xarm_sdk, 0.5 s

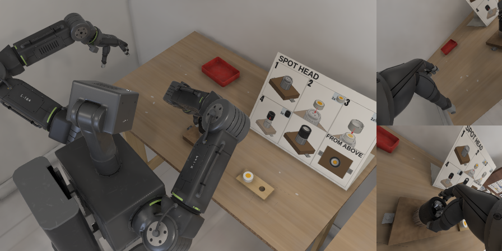R 463 118 104, 1 0 -100, 91 -42 1, 61, tips 13 5 104, 20 87 105, 5 70 105, -8 34 56, -18 33 50. L 329 461 247, 0 0 -100, -100 0 0, 81, tips 13 10 103, 18 -89 104, 3 -90 105, -11 -90 102, -24 -88 86. Base. Camera -114 -587 1156, 37 53 -76, 78 -62 -5
right.set_servo_cartesian([462.8, 118.4, 104.2, 179.6, 0.0, 65.2])
right.set_gripper_position(641)
right.move_thumb(12.7, 5.2, 104.3)
right.move_index(20.3, 87.3, 105.0)
right.move_middle(5.2, 69.8, 105.0)
right.move_ring(-8.3, 33.6, 55.8)
right.move_little(-18.1, 32.6, 50.4)
left.set_servo_cartesian([328.8, 461.3, 246.7, 179.9, -0.1, -90.0])
left.set_gripper_position(850)
left.move_thumb(12.6, 10.4, 103.3)
left.move_index(17.7, -89.0, 104.3)
left.move_middle(3.3, -89.5, 105.2)
left.move_ring(-10.6, -90.1, 102.1)
left.move_little(-23.7, -87.9, 85.7)
base.move(0.0, 0.0, 0.0)

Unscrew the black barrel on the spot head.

right.set_servo_cartesian([462.5, 118.5, 104.3, 179.6, 0.0, 65.2])
right.set_gripper_position(355)
right.move_thumb(18.0, 57.1, 85.0)
right.move_index(18.4, 57.3, 107.5)
right.move_middle(4.6, 44.5, 96.2)
right.move_ring(-8.3, 33.6, 53.2)
right.move_little(-17.1, 32.7, 48.0)
left.set_servo_cartesian([328.5, 461.4, 246.8, 179.9, -0.1, -90.0])
base.move(-0.1, -0.1, 0.0)
